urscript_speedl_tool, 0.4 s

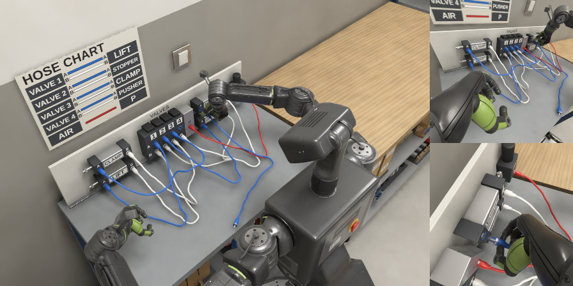R -73 1022 1201, -58 81 8, 66 42 62, 2, tips 18 34 106, 18 57 108, 7 45 63, -10 43 56, -22 42 51. L -231 968 660, 60 74 31, 46 0 -89, 14, tips 17 -26 106, 17 -68 108, 6 -43 74, -10 -40 66, -22 -39 60. Base. Camera 1147, -3 70 72, 100 4 0

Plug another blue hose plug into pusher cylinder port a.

speedl(in_tool([0.004, 0.002, 0.005, 0.00, -0.01, 0.01]), a=5) # right
rq_move(255) # right
set_thumb([-0.002, -0.020, 0.011]) # right
set_index([-0.005, 0.019, 0.014]) # right
set_middle([0.000, 0.000, -0.002]) # right
set_ring([0.000, 0.000, 0.000]) # right
set_little([0.000, 0.000, 0.000]) # right
speedl(in_tool([0.000, 0.000, 0.000, 0.00, 0.00, 0.00]), a=5) # left
rq_move(216) # left
set_thumb([0.000, 0.000, 0.000]) # left
set_index([0.000, 0.000, 0.000]) # left
set_middle([0.000, 0.000, 0.000]) # left
set_ring([0.000, 0.000, 0.000]) # left
set_little([0.000, 0.000, 0.000]) # left
set_base([0.000, 0.000, 0.000])
